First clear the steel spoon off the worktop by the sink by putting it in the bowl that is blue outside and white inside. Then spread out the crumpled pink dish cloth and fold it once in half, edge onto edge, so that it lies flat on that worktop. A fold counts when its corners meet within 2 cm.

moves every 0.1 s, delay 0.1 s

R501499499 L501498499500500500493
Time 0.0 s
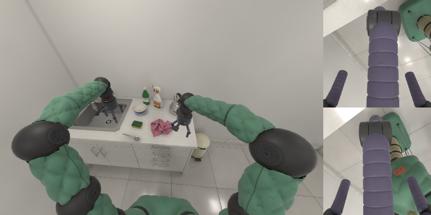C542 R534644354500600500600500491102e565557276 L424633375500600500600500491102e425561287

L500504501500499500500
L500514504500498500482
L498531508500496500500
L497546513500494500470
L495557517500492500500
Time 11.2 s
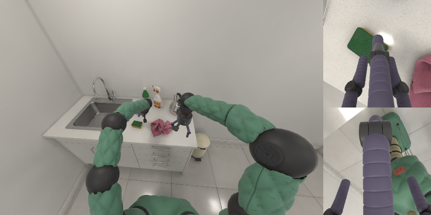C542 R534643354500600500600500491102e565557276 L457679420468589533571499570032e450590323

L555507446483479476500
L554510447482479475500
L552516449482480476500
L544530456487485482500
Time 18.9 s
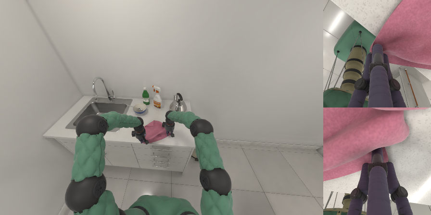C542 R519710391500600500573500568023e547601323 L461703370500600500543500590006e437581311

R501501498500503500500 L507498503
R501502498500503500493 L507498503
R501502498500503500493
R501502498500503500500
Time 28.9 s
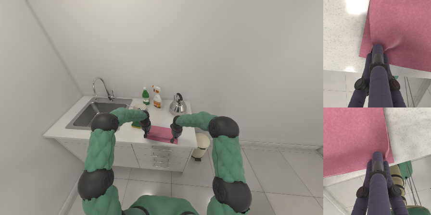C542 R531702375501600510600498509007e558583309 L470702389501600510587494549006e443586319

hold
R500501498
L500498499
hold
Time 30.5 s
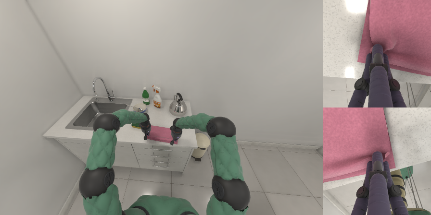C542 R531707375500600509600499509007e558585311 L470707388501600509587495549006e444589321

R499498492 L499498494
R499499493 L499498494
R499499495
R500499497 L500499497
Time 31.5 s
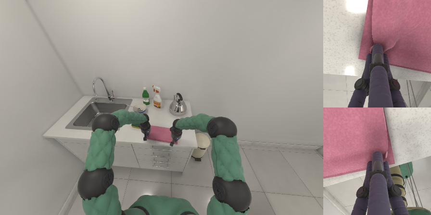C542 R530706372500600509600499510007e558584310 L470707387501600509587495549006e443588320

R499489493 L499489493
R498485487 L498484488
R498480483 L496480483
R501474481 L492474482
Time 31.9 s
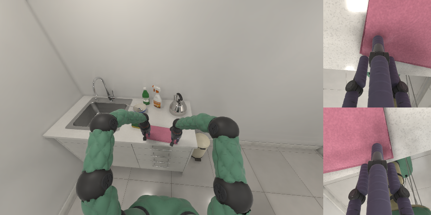C542 R530704371500600509600499510030e558582308 L469704385501600509587495549030e442585318

R507469482 L488469486
R518461487 L479461495
R529454492 L472454504
R536449496 L466449510
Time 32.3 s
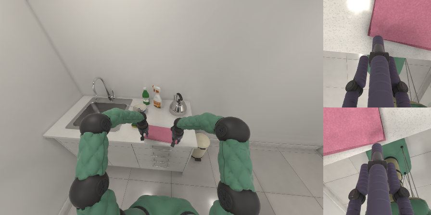C542 R532694365500600509600499510030e561575301 L466694381501600509587495549030e439579312

R537450496 L466449511
R531457497 L471457509
R524468497 L479468506
R514481498 L488480504
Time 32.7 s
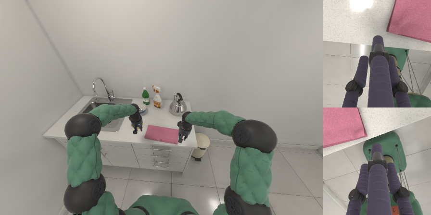C542 R543679364500600509600499509030e567567291 L455679385501600509587495549030e434573306

hold
hold
hold
R500498499
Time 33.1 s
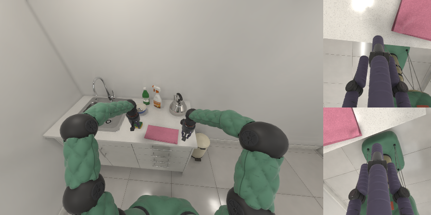C542 R546674364500600509600499510030e569566288 L452674386501600509587495549030e433572304

hold
hold
hold
hold
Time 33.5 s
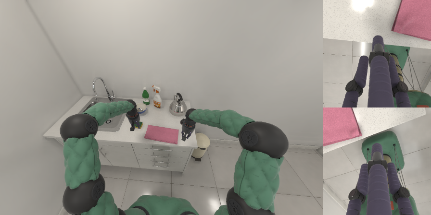C542 R546674364500600509600499510030e569566288 L452674386501600509587495549030e433572304

hold
hold
hold
hold
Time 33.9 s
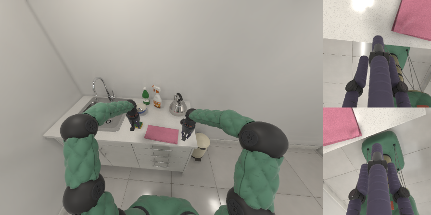C542 R546674364500600509600499510030e569566288 L452674386501600509587495549030e433572304

done
